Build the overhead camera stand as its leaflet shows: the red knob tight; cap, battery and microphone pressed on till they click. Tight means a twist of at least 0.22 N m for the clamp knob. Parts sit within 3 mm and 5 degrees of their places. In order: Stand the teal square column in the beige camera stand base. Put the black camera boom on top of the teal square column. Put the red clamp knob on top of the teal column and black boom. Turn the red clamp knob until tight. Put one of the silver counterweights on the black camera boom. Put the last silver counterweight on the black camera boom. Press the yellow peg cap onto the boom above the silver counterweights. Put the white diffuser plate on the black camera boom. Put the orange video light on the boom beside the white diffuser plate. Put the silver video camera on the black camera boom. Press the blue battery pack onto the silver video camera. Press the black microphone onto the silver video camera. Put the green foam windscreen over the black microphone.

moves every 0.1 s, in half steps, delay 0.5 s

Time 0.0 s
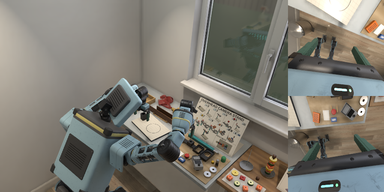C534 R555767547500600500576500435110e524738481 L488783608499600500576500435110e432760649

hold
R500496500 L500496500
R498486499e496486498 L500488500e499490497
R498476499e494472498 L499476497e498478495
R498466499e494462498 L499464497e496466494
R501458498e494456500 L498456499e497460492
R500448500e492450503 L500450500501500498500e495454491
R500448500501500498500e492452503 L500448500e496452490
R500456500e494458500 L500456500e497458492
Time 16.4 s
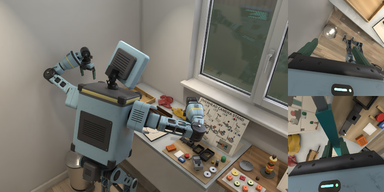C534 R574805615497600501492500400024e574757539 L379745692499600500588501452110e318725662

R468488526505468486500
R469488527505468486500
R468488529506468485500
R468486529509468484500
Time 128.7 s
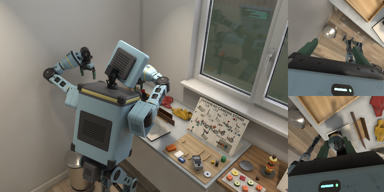C534 R481775686500600500592500539046e527723624 L379745692499600500588501452110e318724662

hold
R500500500
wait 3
R500498500
hold
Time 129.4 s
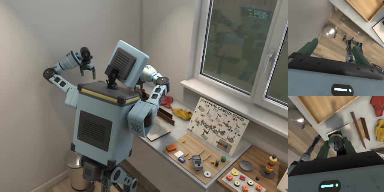C534 R481775686500600500592500539046e527724624 L379745692499600500588501452110e318724662

hold
hold
R500500500500500500514
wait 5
R500484500
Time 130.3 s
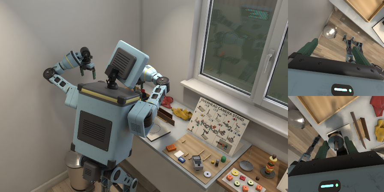C534 R481775686500600500592500539060e527724624 L379745692499600500588501452110e318724662

R501466498
R503438495
R509416487
R523414470
R538428448499500502510e548456462
R552454431
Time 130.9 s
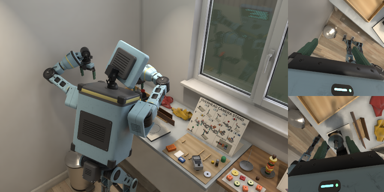C534 R481772686500600500592500539060e527722624 L379745692499600500588501452110e318724662

R560478420
R563498415
R563510415
R562520414e573510429
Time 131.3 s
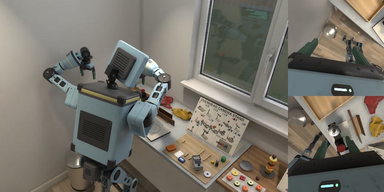C534 R486754679499600501592501539060e532713619 L379745692499600500588501452110e318724662

R560524415
R559530417
R561534418
R561538418
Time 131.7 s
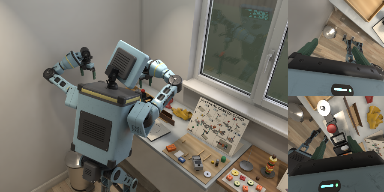C534 R498752663499600501592500539070e546712609 L379745692499600500588501452110e318724662

R560540420
R559542421e538526405
R559542421
R560542423
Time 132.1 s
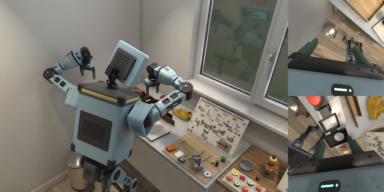C534 R513758643499600501592500539070e565718587 L379745692499600500588500452110e318724662

R562542424
R562540424
R562542424
R562542424
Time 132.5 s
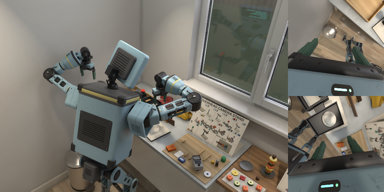C534 R526768625499600501592500539070e574724565 L379745692499600500588501452110e318724662

R562540424
R560540423
R559540421497498501500
R557540420
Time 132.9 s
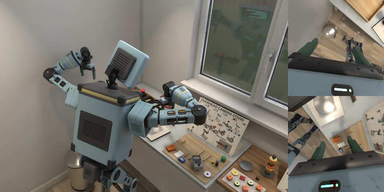C534 R540777608499600501592500539070e576732540 L379745692499600500588501452110e318724662

R557540420
R555540419e448510413
R552540417
R552540417
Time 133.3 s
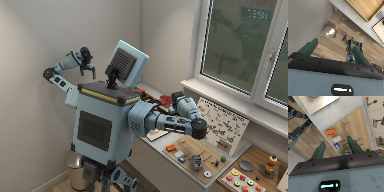C534 R553786591499600500592501539070e569736516 L379745692499600500588501452110e318724662

R552542417
R554542418e451502452
R554540418e455504460
R555540419e460500466
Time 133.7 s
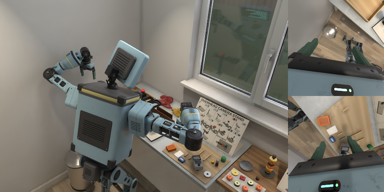C534 R564794575499600500592501540070e561737501 L379745692499600500588501452110e318724662

R555542419e471500478
R554544421e476498481
R554544421e485502490
R555546424498500499500e492504494
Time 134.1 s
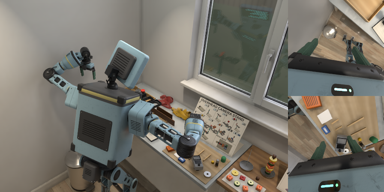C534 R577804554499600500592501540070e546738485 L379745692499600500588501452110e318724662

R550546430e500506500
R541546443e505508503
R530544460
R516538477
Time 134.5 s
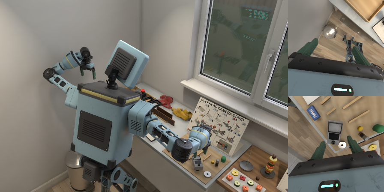C534 R589814536499600501592501539070e541738481 L379745692499600500588501452110e318724662

R506528492
R500514500
hold
hold
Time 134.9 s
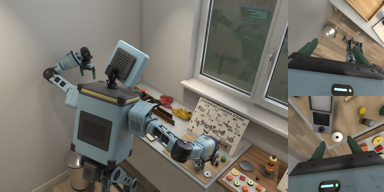C534 R598823524499600500592501539070e542739481 L379745692499600500588501452110e318724661

hold
R500516500500502500500
R498532499
R500538500498502499500
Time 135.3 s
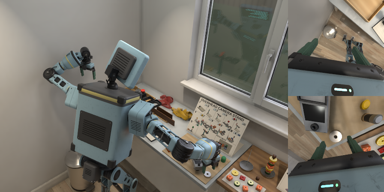C534 R599828523500600500592500539070e543740483 L379745692499600500588501452110e318724662

R498538499e512514511
R498532499
R501520498
R500510500
hold
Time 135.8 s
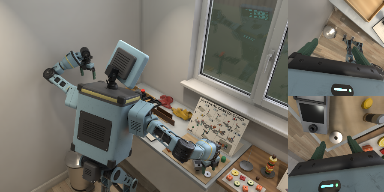C534 R599833523500600500592500538070e545740484 L379745692499600500588501452110e318724662

hold
R500498500500500500460
R500500500500500500460
R500500500500500500460
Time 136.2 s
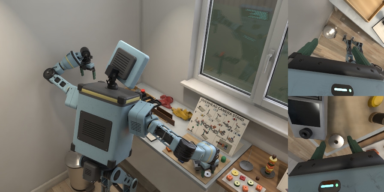C534 R599839522500600499593500538070e547742485 L379745692499600500588501452110e318724662

R500500500500500500460
R500500500500500500490
R500500500500500500490
R500500500500500500490
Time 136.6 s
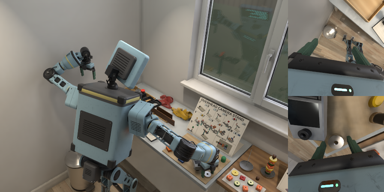C534 R599839522500600499593500538053e547742485 L379745692499600500588501452110e318724662

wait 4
R500484500
R499462502
R495436507500502500500
R488418514500504500500e475490480
R477414533502504501500
R466418550502504501500
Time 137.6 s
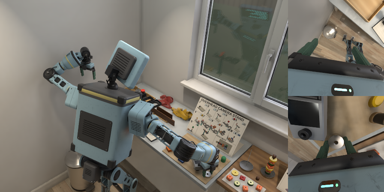C534 R599839522500600499593500538048e546742485 L379745692499600500588501452110e318724662

R458430561500504500500
R451440568500506500500e502498501
R448448573500506500500
R447454578502506501500
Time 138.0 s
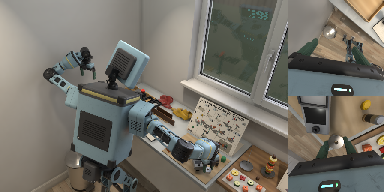C534 R597824525500600500593500536048e541739481 L379745692499600500588501452110e318724662

R446460579502506501500
R446460582502506501500e534504525
R446460582500506500500e543506537
R449460581500508500500e549504546
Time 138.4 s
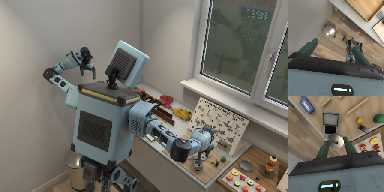C534 R589810537500600500594500533048e540737480 L379745692499600500588501452110e318724662

R449462581502508501500e552504555
R449460581502506501500e555502562
R449460581502506501500e555496572
R448462583502508501500e557496580
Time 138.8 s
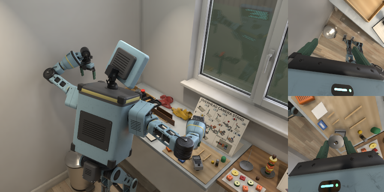C534 R575800556500600500596500528048e548737486 L379745692499600500588501452110e318724661

R445464581500508500500
R445460581500508500500
R443462580502508501500
R442462577502508501500
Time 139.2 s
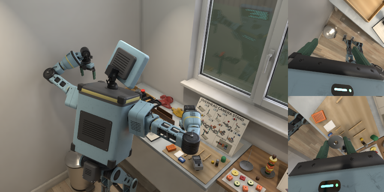C534 R565792572500600500597500524048e557737496 L379745692499600500588501452110e318724662

R441462576500508500500e528478611
R439462575500508500500e519472615
R438460576502506501500e510474613
R439462575502506501500e500476614
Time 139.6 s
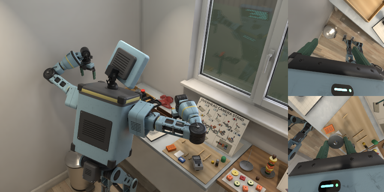C534 R552783592500600500599500517048e572736521 L379745692499600500588501452110e318724662

R439460575500508500500e493472609
R439460575500508500500e483466607
R441460576503508499500e474468601
R442462577503508499500e469470595
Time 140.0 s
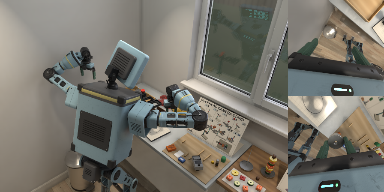C534 R539774609500600500599500511048e576730546 L379745692499600500588501452110e318724662

R442462577502506501500e462468591
R442460577500506500500
R442460577500508500500
R442462577502508501500
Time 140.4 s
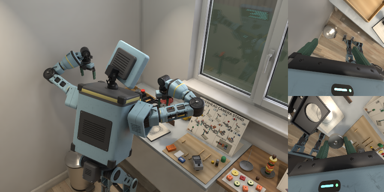C534 R525766626500600500600500506048e572724570 L379745692499600500588501452110e318724662

R444462578503506499500
R444464578501506498500e433472570
R443468580501506498500e426470566
R443472580503506499500e425478560
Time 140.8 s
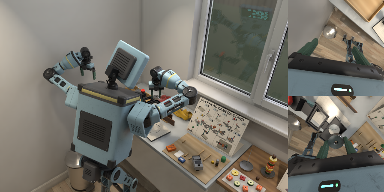C534 R513757643500600500600500500048e562717591 L379745692499600500588501452110e318724662

R442478581503506499500e419484558
R444490583e413492557
R448510576502504501500e420504550
R456534564502504501500e433516541
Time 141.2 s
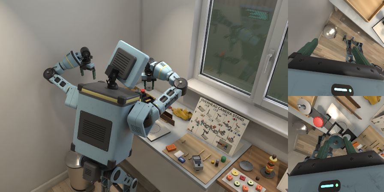C534 R500749660500600499600500495048e547711607 L379745692499600500588501452110e318724662

R475552541501504498500
R489558519
R499550504
R503530499502500501500
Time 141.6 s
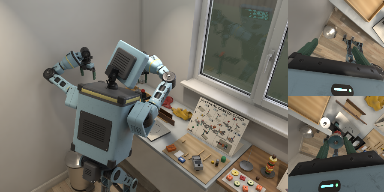C534 R487745678500600500600500491048e529709619 L379745692499600500588501452110e318724662

R503514499
hold
hold
hold
